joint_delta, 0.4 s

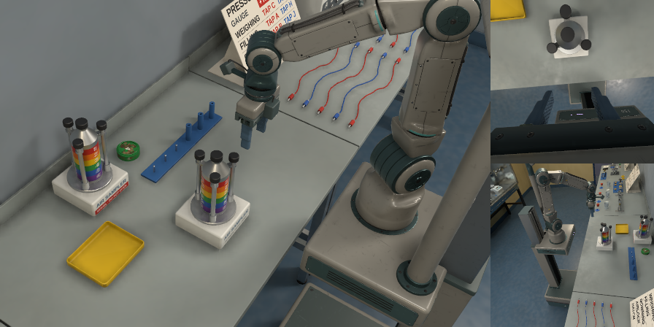R joints -56 -3 -32 124 -2 59 25, 373 133 374, 0 0 -100, 0 -100 0, 59. Torso joints 614. Base. Camera -51 996 1249, 32 -63 -71, -85 -52 8

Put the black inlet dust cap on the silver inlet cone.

R449442493520466533562499 T498 B500500500
